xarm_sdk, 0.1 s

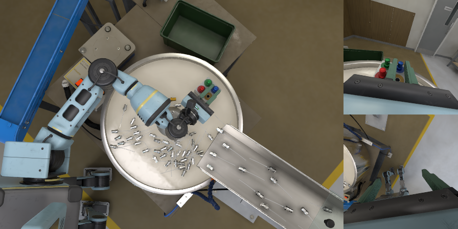R 395 -176 283, 0 0 -100, 0 -100 0, 110. L 646 521 105, 64 74 -18, 76 -65 0, 20. Base. Camera 498 290 1042, 0 14 -99, 100 5 0
right.set_servo_cartesian([394.6, -176.0, 282.9, -180.0, 0.0, 0.0])
right.set_gripper_position(850)
left.set_servo_cartesian([646.4, 520.7, 105.4, -179.9, -79.5, 49.0])
left.set_gripper_position(154)
base.move(0.0, 0.0, 0.0)

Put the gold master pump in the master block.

left.set_servo_cartesian([646.4, 520.7, 113.4, -180.0, -79.5, 49.2])
left.set_gripper_position(208)
base.move(0.0, -0.2, 0.0)
